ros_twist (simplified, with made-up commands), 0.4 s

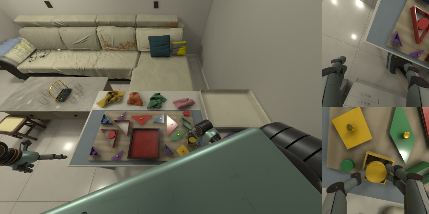R 269 -331 841, 3 0 -100, 100 -1 3, 41, tips 0 -29 145, 12 29 147, -12 29 146. L 380 492 1029, 0 0 -100, 0 -100 0, 126, tips 0 75 145, 12 -74 147, -12 -74 147. Base. Head -20 56. Camera 119 -23 1635, 53 -19 -83, -34 -94 0

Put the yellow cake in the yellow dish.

right_twist: {linear: {x: 0.001, y: -0.001, z: -0.001}, angular: {x: 0.00, y: 0.00, z: 0.00}}
right_gripper: {position: 0.046}
right_thumb: {thumb_x: 0.000, thumb_y: -0.033, thumb_z: 0.007}
right_index: {index_x: 0.000, index_y: 0.029, index_z: 0.005}
right_middle: {middle_x: 0.000, middle_y: 0.026, middle_z: 0.004}
left_twist: {linear: {x: 0.000, y: 0.000, z: 0.000}, angular: {x: 0.00, y: 0.00, z: 0.00}}
left_gripper: {position: 0.126}
left_thumb: {thumb_x: 0.000, thumb_y: 0.000, thumb_z: 0.000}
left_index: {index_x: 0.000, index_y: 0.000, index_z: 0.000}
left_middle: {middle_x: 0.000, middle_y: 0.000, middle_z: 0.000}
cmd_vel: {linear: {x: 0.000, y: 0.000}, angular: {z: 0.000}}
head: {pan: 0.00, tilt: 0.00}
